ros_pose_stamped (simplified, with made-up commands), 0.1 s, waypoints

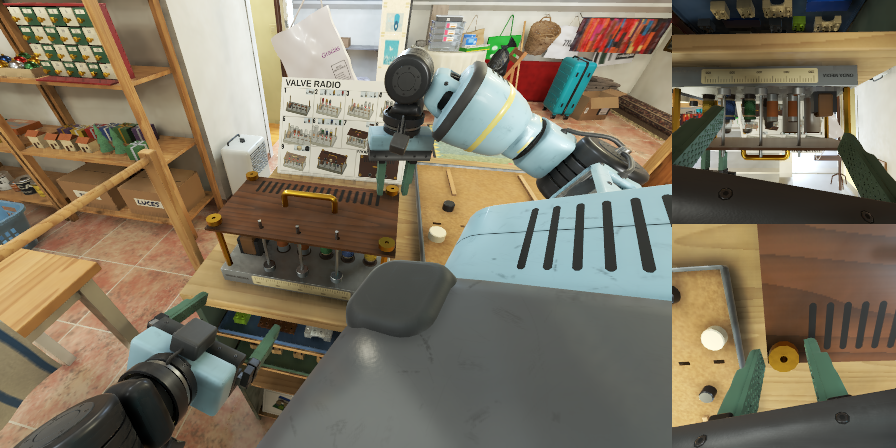R 348 -535 1007, 0 0 -100, 82 57 0, 39. L 411 -170 954, 33 -83 -45, 94 26 20, 110. Base. Head -55 40. Camera 163 -70 1320, 44 -63 -64, -82 -57 0
right_pose: {position: {x: 0.3480, y: -0.5350, z: 1.0073}, orientation: {x: 0.464, y: 0.886, z: 0.000, w: 0.002}}
right_gripper: {position: 0.0391}
left_pose: {position: {x: 0.4113, y: -0.1695, z: 0.9545}, orientation: {x: 0.557, y: 0.645, z: -0.243, w: 0.464}}
left_gripper: {position: 0.1100}
base: {forward: 0.0000, left: 0.0000, turn_left: 0.000}
head: {pan: -0.960, tilt: 0.697}

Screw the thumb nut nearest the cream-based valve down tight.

right_pose: {position: {x: 0.3474, y: -0.5342, z: 1.0079}, orientation: {x: 0.341, y: 0.940, z: 0.000, w: 0.002}}
left_pose: {position: {x: 0.4118, y: -0.1691, z: 0.9553}, orientation: {x: 0.557, y: 0.645, z: -0.243, w: 0.464}}
base: {forward: -0.0002, left: -0.0005, turn_left: 0.000}
head: {pan: -0.946, tilt: 0.695}
